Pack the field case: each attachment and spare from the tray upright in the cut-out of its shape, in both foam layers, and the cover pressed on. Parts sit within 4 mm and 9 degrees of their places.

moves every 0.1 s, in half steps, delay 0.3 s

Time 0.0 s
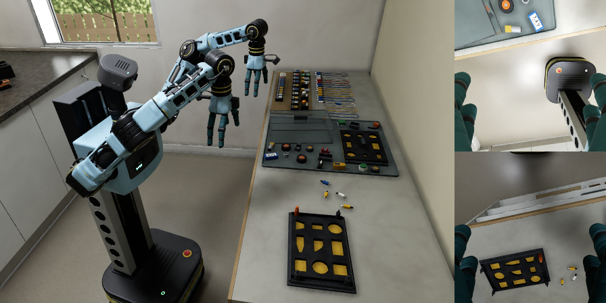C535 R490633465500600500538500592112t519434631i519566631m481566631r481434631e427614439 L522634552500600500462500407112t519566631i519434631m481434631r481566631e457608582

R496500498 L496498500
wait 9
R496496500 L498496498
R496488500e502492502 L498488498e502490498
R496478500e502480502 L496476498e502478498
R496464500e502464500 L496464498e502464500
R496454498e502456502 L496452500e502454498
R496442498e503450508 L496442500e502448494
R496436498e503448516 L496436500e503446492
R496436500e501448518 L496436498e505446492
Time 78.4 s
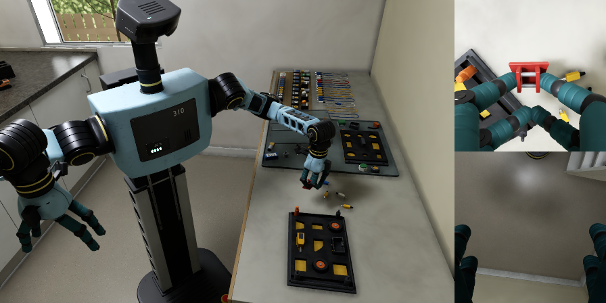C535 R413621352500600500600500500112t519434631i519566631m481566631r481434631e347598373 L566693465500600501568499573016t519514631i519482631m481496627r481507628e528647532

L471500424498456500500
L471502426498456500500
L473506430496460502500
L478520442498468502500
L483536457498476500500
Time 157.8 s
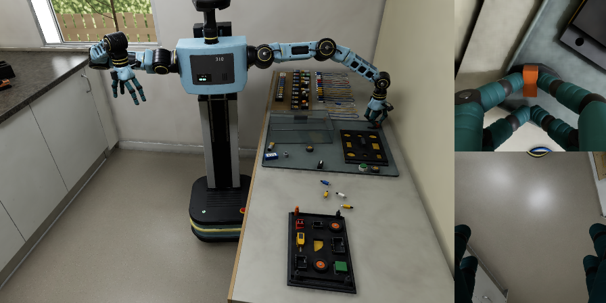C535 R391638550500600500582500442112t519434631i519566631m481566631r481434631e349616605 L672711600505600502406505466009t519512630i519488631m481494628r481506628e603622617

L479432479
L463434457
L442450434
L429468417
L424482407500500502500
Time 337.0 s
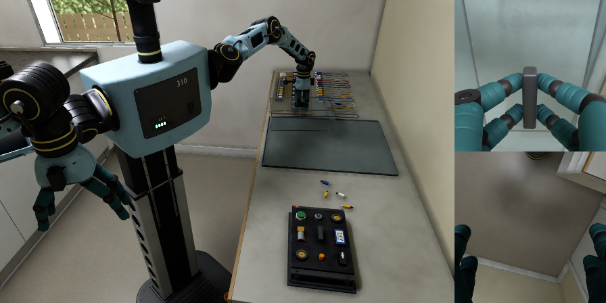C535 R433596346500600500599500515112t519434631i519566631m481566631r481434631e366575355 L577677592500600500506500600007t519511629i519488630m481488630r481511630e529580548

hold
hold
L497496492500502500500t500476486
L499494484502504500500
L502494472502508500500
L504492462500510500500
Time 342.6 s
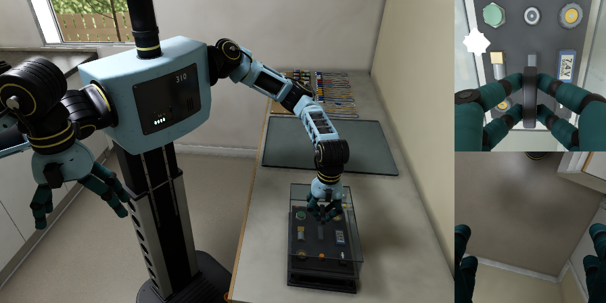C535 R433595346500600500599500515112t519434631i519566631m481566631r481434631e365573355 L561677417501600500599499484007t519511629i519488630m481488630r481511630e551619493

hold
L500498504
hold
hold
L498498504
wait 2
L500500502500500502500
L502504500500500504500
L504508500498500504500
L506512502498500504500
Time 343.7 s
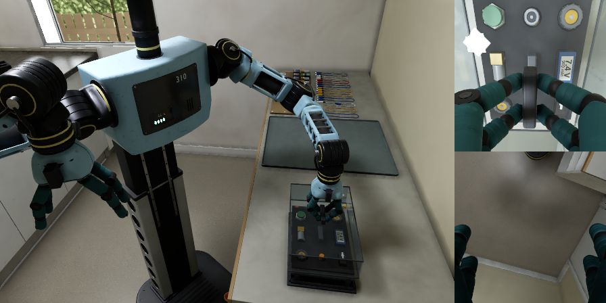C535 R433595346500600500599500515112t519434631i519566631m481566631r481434631e365573355 L561677417501600500599499484007t519511629i519488630m481488630r481511630e550619493

L504516504
L502520504
L498520502
L498522502
L498522502
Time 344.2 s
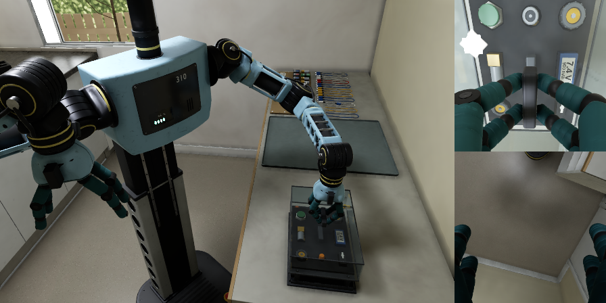C535 R433595346500600500599500515112t519434631i519566631m481566631r481434631e365573355 L562681417498600499599502484007t519511629i519488630m481488630r481511630e550619493

L498520502
L498516502
L500514502
L500510502
L500508502
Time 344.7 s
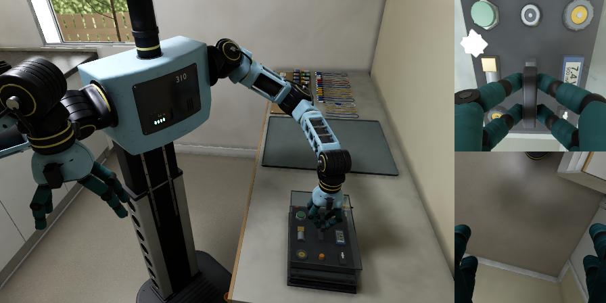C535 R433595346500600500599500515112t519434631i519566631m481566631r481434631e365573355 L562686417498600499599502484007t519511629i519488630m481488630r481511630e549621492

hold
L498500502
hold
hold
L500500502t500477488i500539469
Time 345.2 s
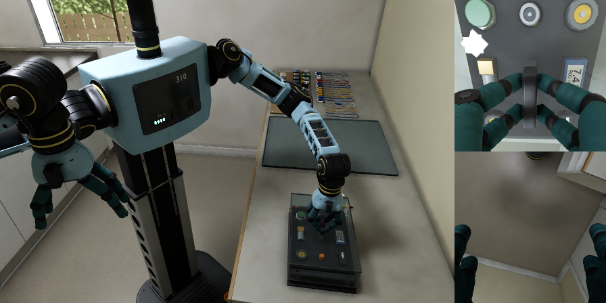C535 R433595346500600500599500515112t519434631i519566631m481566631r481434631e365573355 L562689417498600499599502484007t519511629i519488630m481488630r481511630e549622492

L500502502500500502500
L500504502
L500504502
L500504502
L500506502
L498506502
L498506502
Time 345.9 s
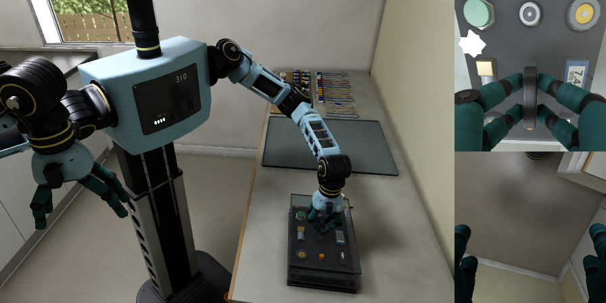C535 R433595346500600500599500515112t519434631i519566631m481566631r481434631e365573355 L563690417497600499599503484007t519511630i519488630m481488630r481511630e548622492

L498504502
L498504502
L498504502
L498504502
hold
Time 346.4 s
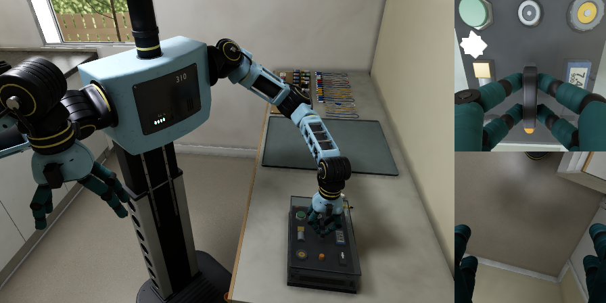C535 R433595346500600500599500515112t519434631i519566631m481566631r481434631e365573355 L563692417497600499599503484007t519511630i519488630m481488630r481511630e548623491

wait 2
L500502504
L500504504
L500506504
L500508502
L500510504
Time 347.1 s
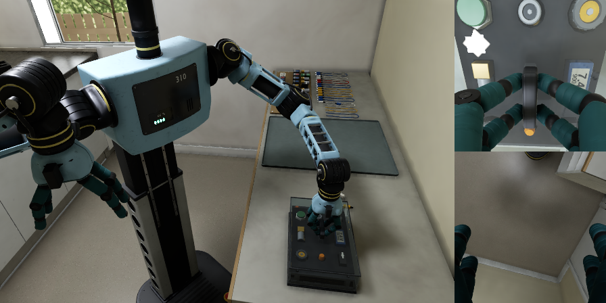C535 R433595346500600500599500515112t519434631i519566631m481566631r481434631e365573355 L562693417497600499599503484007t519511630i519488630m481488630r481511630e548623491

L500514504
L500516504
L500518504
hold
Lt500475485i500538472m500538471r500462471
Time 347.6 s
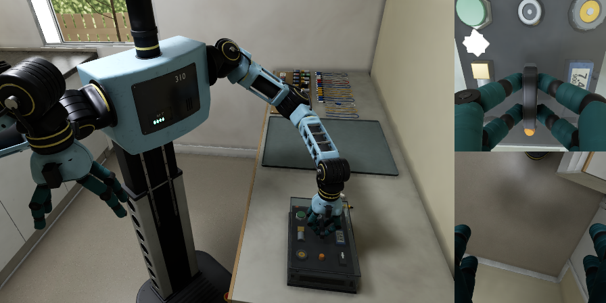C535 R433595346500600500599500515112t519434631i519566631m481566631r481434631e365573355 L562693417497600499599502484007t519511629i519488630m481488630r481511630e548623491

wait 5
L500514504
L500510504
L500506504
L500502504
L500498504
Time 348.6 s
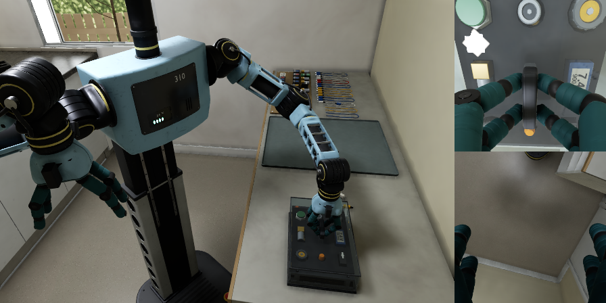C535 R433595346500600500599500515112t519434631i519566631m481566631r481434631e366573355 L562693417497600499599502484007t519511629i519488630m481488630r481511630e548623491

L500496504
L500494504
hold
L500492504
hold
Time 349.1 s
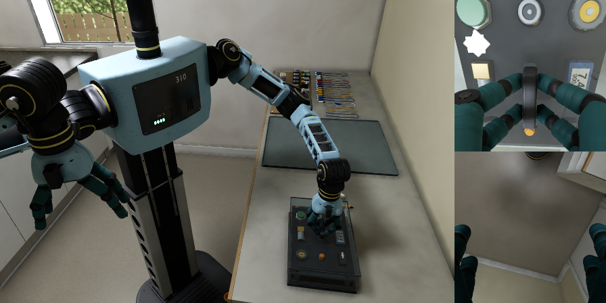C535 R433595345500600500599500515112t519434631i519566631m481566631r481434631e365573355 L562693417497600499599503484007t519511629i519488630m481488630r481511630e548623491

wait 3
L500494504t500487494i500522489m500522489r500478489
Lt500499500i500499500m500499500r500499500
Lt500502500i500498500m500498500r500502500
Lt500504500i500496500m500496500r500504500
Lt500511500i500490499m500490499r500512499
Lt500516501i500485500m500486500r500516500
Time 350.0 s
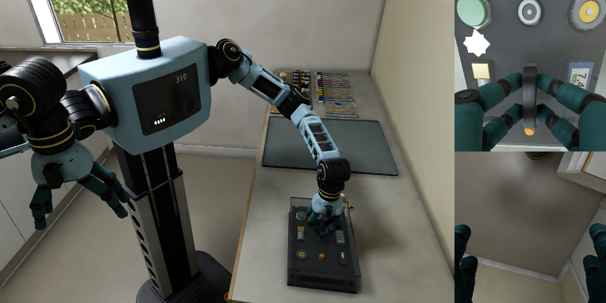C535 R433595345500600500599500515112t519434631i519566631m481566631r481434631e365573355 L563692417497600499599503484010t519512630i519486631m481486631r481512631e548623491

Lt500512501i500489500m500489500r500512500
Lt500506501
hold
hold
hold
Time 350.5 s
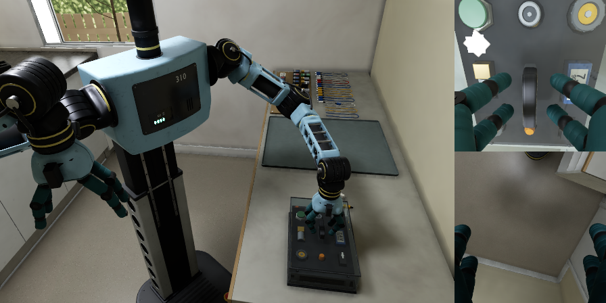C535 R433595346500600500599500515112t519434631i519566631m481566631r481434631e365573355 L563692417497600499599503484038t519528631i519473631m481474631r481527631e548623491

hold
L498490502t500512500i500488500m500487500r500512500
L498478502t500524500i500476500m500476500r500524500
L500462500t500534500i500465500m500465500r500535500
L500450502t500528500i500470500m500470500r500530500
L501436508t500517499
L503428518
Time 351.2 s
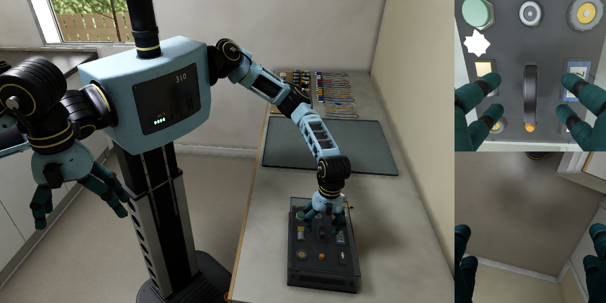C535 R433595346500600500599500515112t519434631i519566631m481566631r481434631e365573355 L562690417497600499599503484068t519543632i519459631m481459631r481541631e548623492

L504428536
L504434556500500500500
L507444577
L510454589502500498500
L512462595
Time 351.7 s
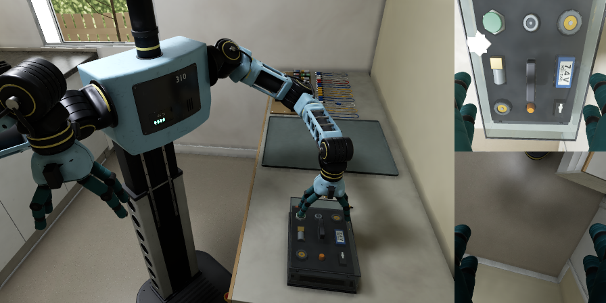C535 R433595345500600500599500515112t519434631i519566631m481566631r481434631e365573355 L563676421498600499599502484112t519566631i519434631m481434631r481566631e551618496

L512466595
L514470597502500500500
L514472597
L514474593
L510474587502500500500
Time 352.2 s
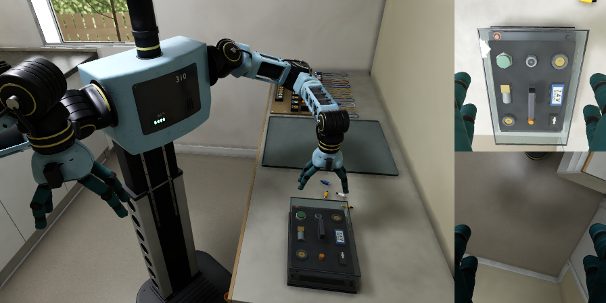C535 R433595346500600500599500515112t519434631i519566631m481566631r481434631e365573355 L565666440499600499599501484112t519566631i519434631m481434631r481566631e552608513

L509476577
L508478567
L506482557500500500500
L505482548
L501486538
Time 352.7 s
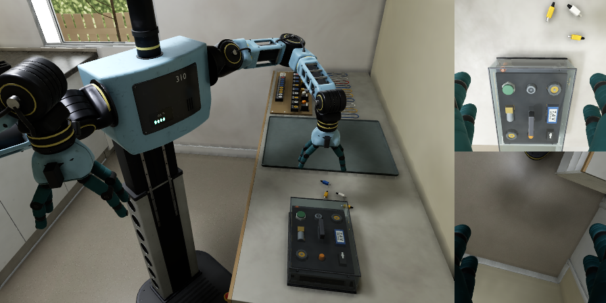C535 R433595346500600500599500515112t519434631i519566631m481566631r481434631e365573355 L568661458500600500599500484112t519566631i519434631m481434631r481566631e548592530

L500490530
L501494518
hold
hold
hold
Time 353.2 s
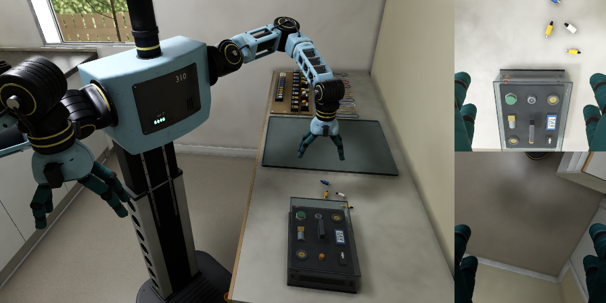C535 R433595346500600500599500515112t519434631i519566631m481566631r481434631e365573355 L569658467500600499599500484112t519566631i519434631m481434631r481566631e544580536

hold
hold
hold
hold
hold
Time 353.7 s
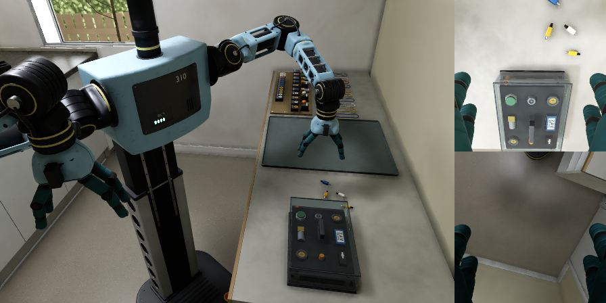C535 R433595346500600500599500515112t519434631i519566631m481566631r481434631e365573355 L569658468500600500599500484112t519566631i519434631m481434631r481566631e544579536

hold
hold
hold
hold
hold
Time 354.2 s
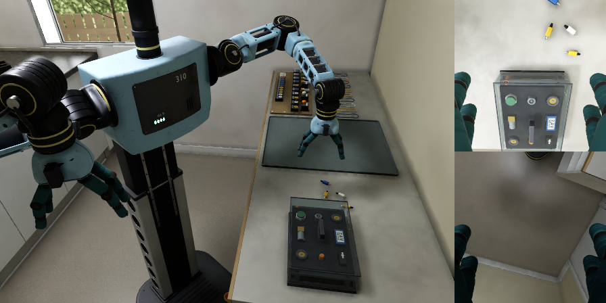C535 R433595346500600500599500515112t519434631i519566631m481566631r481434631e365573355 L569658468500600500599500484112t519566631i519434631m481434631r481566631e544579536

done
